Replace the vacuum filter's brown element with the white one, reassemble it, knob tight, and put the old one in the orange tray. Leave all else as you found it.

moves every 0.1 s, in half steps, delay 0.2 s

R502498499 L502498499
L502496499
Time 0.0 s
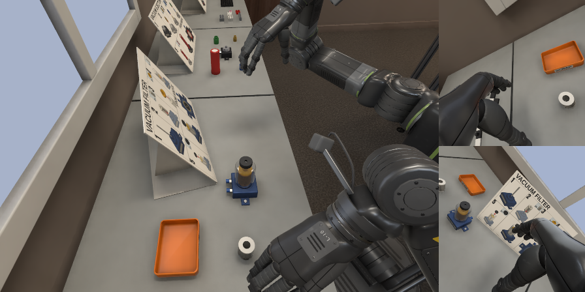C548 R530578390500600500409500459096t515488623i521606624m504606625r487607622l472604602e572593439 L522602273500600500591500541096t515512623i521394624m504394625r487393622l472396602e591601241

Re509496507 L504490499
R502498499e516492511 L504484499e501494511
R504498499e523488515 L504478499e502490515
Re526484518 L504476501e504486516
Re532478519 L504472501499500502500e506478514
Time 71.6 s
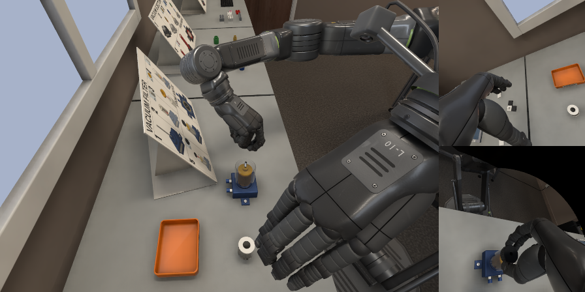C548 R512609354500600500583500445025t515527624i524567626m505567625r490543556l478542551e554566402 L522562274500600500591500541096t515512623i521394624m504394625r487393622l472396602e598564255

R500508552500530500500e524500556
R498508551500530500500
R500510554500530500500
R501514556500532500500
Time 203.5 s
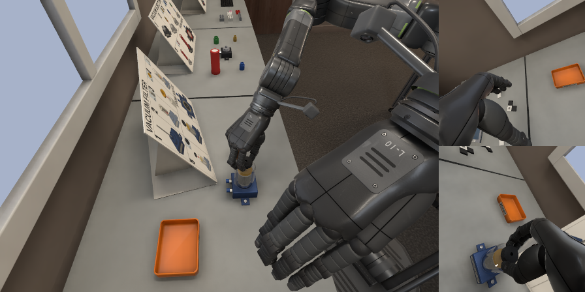C548 R514617339500600499421499438024t516527624i522567625m505566625r490543556l478542551e564552425 L522562273500600500591500541096t515512623i521394624m504394625r487393622l472396602e598565255

R504498499502542499500e484494477
R502498499502544501500
R504498499502540501500
R504498499500524500500
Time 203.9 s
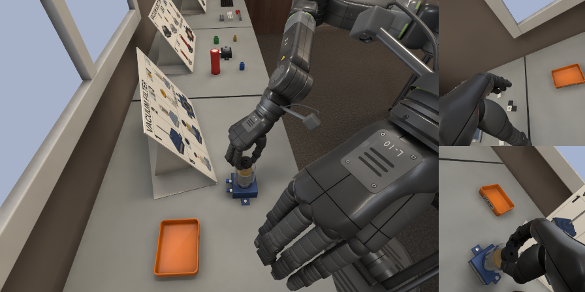C548 R513617339500600499406500465024t517527624i521567625m505566625r490543556l478542551e562551422 L522562273500600500591500541096t515512623i521394624m504394625r487393622l472396602e598565255

R504498499502510501500t504543478i499474490m500479490
hold
hold
R503498497501516498500
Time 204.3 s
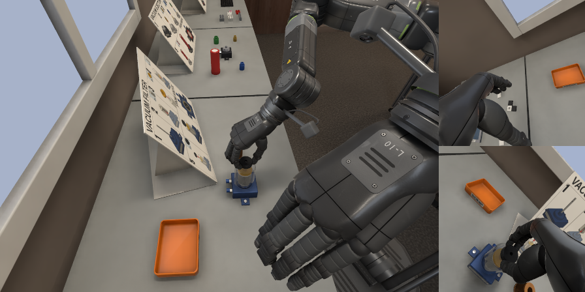C548 R513617339499600500403499476024t517528624i524567625m504566625r490543556l478542551e561551420 L522562273500600500591500541096t515512623i521394624m504394625r487393622l472396602e598565255

R503498497501534498500
R503498497500542500500
R503498497502542501500
R503498497502542499500t504543478i496476490e482494462
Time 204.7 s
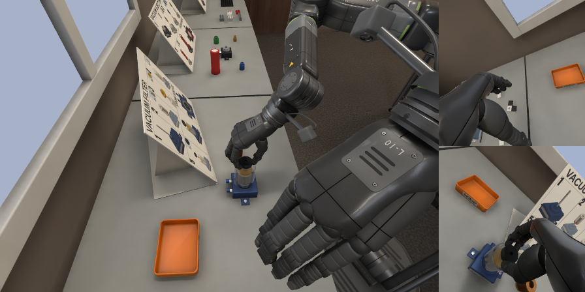C548 R513617339499600499400499495023t516528624i525566625m504566625r490543556l478542551e559552416 L522562273500600500591500541096t515512623i521394624m504394625r487393622l472396602e598565255

R503498497501542498500
R502498499500542500500
R502498499502540501500
R502498499502526499500
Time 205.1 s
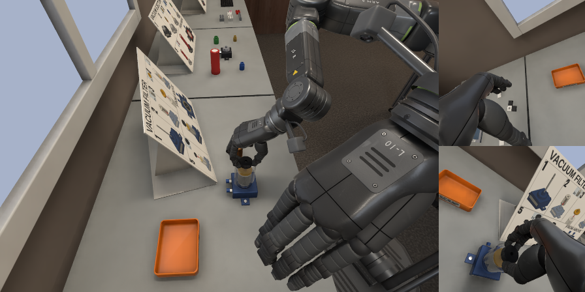C548 R513617339499600499404499528023t513528624i526565625m504567625r490543556l478542551e555551409 L522562273500600500591500541096t515512623i521394624m504394625r487393622l472396602e598564255

hold
Rt506537484i496481493m501481491r500500499
Rt505530488i496484495m501484493
R502498501500502500500t506532487i496483494m501483492
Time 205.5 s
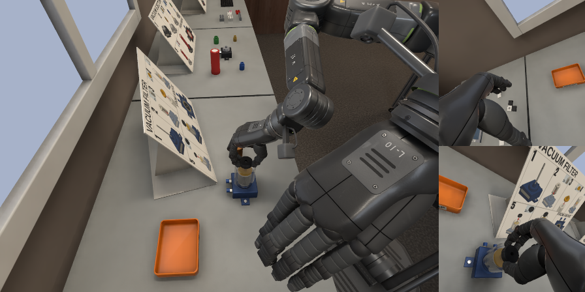C548 R513617339500600500407500536023t513528624i526565625m505567625r490543556l478542551e554552405 L522562273500600500591500541096t515512623i521394624m504394625r487393622l472396602e598564255

R502498499500510500500t506534486i496482494m500482492
R504498499500518500500t506537484i496480493m500481492
R502498499500524500500t507539482i496479492m499480491
R502498499500522500500t507541480i495477491m499478490
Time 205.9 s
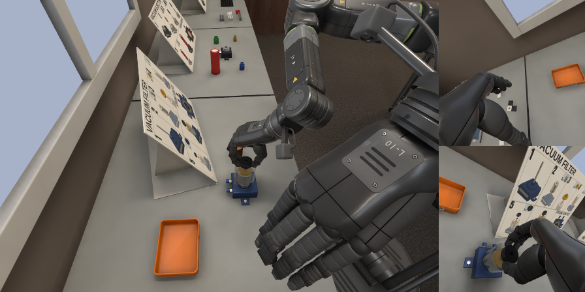C548 R513617339500600500409500542024t514527624i525566625m506567625r490543556l478542551e554552404 L522562273500600500591500541096t515512623i521394624m504394625r487393622l472396602e598564255

R504498499500514500500
Ri496477491
R504498499t507543478i497475490m500477489
Rt508547474i496473489m499475488
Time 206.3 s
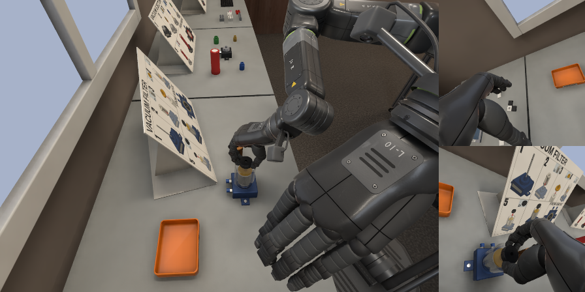C548 R513617339500600500414500551024t514527624i524566625m506567625r490543556l478542551e553552401 L522562273500600500591500541096t515512623i521394624m504394625r487393622l472396602e598564255

R502498499500502500500e499492496
R503498497500510500500
R504498495500518500500i500472488m496476488
R504498495500522500500t506545477i502474489m497478489
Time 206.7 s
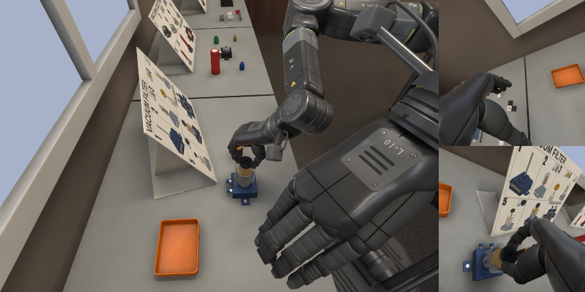C548 R513617339500600500416500554025t515526624i519567625m508566625r490543556l478542551e553551400 L522562273500600500591500541096t515512623i521394624m504394625r487393622l472396602e598564255

R504498495500522500500t507548473i501472488m496476488
R504496495500514500500
Rt509547474i496474489
Ri498471488m507480490
